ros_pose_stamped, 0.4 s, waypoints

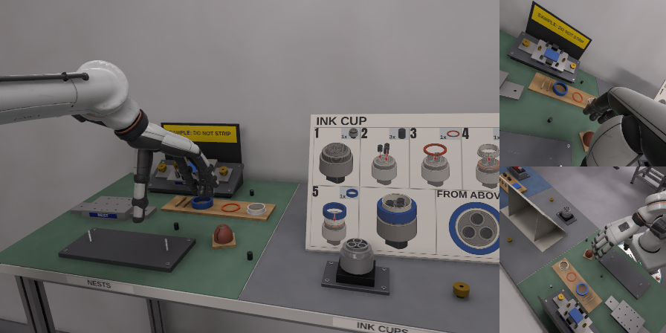R 504 111 998, 0 0 -100, 100 0 0, 136, tips 21 -15 175, 29 148 177, 6 146 178, -18 149 173, -40 147 146. Camera -6 -560 1350, 72 62 -33, 64 -77 -6
pose: {position: {x: 0.5041, y: 0.1108, z: 0.9978}, orientation: {x: 0.707, y: 0.707, z: -0.001, w: 0.000}}
gripper: {position: 0.1363}
thumb: {thumb_x: 0.0212, thumb_y: -0.0155, thumb_z: 0.1753}
index: {index_x: 0.0293, index_y: 0.1485, index_z: 0.1769}
middle: {middle_x: 0.0056, middle_y: 0.1455, middle_z: 0.1780}
ring: {ring_x: -0.0178, ring_y: 0.1491, ring_z: 0.1729}
little: {little_x: -0.0399, little_y: 0.1470, little_z: 0.1459}

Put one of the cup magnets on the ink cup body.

pose: {position: {x: 0.5041, y: 0.1108, z: 0.9976}, orientation: {x: 0.707, y: 0.707, z: 0.000, w: 0.000}}
gripper: {position: 0.0994}
index: {index_x: 0.0223, index_y: 0.1485, index_z: 0.1759}
middle: {middle_x: 0.0094, middle_y: 0.0616, middle_z: 0.1072}
ring: {ring_x: -0.0142, ring_y: 0.0571, ring_z: 0.0957}
little: {little_x: -0.0301, little_y: 0.0543, little_z: 0.0944}
